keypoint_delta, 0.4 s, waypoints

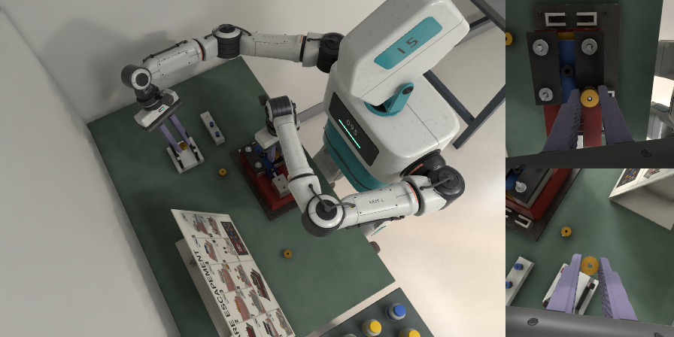R -229 1117 605, 35 89 -30, -66 0 -75, 25. L 58 1172 598, 0 100 0, 80 0 60, 25. Base. Camera 2118, -1 91 42, 100 1 0

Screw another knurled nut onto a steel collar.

R500500500485500482517500519 L501500500509500513490500488 B500500500
